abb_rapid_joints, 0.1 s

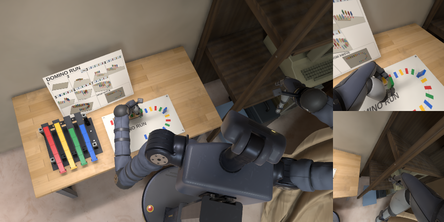R joints 4 136 43 133 119 -65 66, 350 -175 586, 0 0 -100, 100 0 0, 96, tips 15 -12 123, 21 106 124, 4 106 125, -13 107 122, -28 104 102. L joints -20 20 25 109 45 -71 24, 369 370 85, -1 -55 -83, -84 -45 31, 11, tips 15 -29 124, 15 -63 126, 6 -45 62, -10 -43 56, -22 -42 51. Torso joints 815. Base. Camera -185 245 1470, 39 -1 -92, 19 -98 9
T_ROB_R: MoveAbsJ [4.2,136.0,42.7,132.9,118.9,-65.5,65.8], vmax, fine, tool0;
T_ROB_R: g_MoveTo 96.0;
T_ROB_R: Set_thumb [15.0,-12.1,123.1];
T_ROB_R: Set_index [21.1,105.7,124.2];
T_ROB_R: Set_middle [3.9,106.3,125.3];
T_ROB_R: Set_ring [-12.5,106.7,121.6];
T_ROB_R: Set_little [-28.2,104.4,102.2];
T_ROB_L: MoveAbsJ [-20.5,20.3,25.4,108.6,45.0,-70.5,23.8], vmax, fine, tool0;
T_ROB_L: g_MoveTo 10.5;
T_ROB_L: Set_thumb [15.1,-28.8,124.0];
T_ROB_L: Set_index [15.1,-63.3,125.7];
T_ROB_L: Set_middle [6.1,-45.3,62.3];
T_ROB_L: Set_ring [-9.9,-43.4,55.6];
T_ROB_L: Set_little [-21.8,-41.9,50.9];
Set_torso [814.8];
Set_base [0.0,0.0,0.0];

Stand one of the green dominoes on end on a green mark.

T_ROB_R: Set_thumb [14.9,-12.0,123.1];
T_ROB_L: MoveAbsJ [-13.2,22.0,19.4,99.5,55.0,-66.4,10.9], vmax, fine, tool0;
T_ROB_L: g_MoveTo 0.0;
T_ROB_L: Set_thumb [16.0,-39.2,121.3];
T_ROB_L: Set_index [16.7,-51.6,122.4];
T_ROB_L: Set_middle [6.1,-44.9,63.1];
T_ROB_L: Set_ring [-10.0,-43.7,55.4];
T_ROB_L: Set_little [-21.4,-41.9,50.9];
